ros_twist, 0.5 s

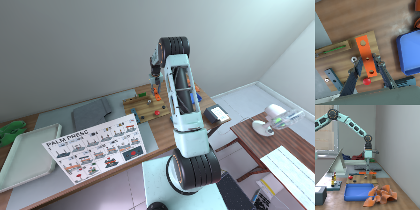R 634 -7 100, 0 0 -100, 13 -99 0, 36. Base. Camera -5 119 736, 62 -13 -78, -21 -98 0

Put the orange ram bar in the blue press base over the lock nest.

twist: {linear: {x: -0.036, y: -0.026, z: 0.108}, angular: {x: 0.00, y: 0.00, z: 0.58}}
gripper: {position: 0.000}
cmd_vel: {linear: {x: 0.000, y: 0.000}, angular: {z: 0.000}}
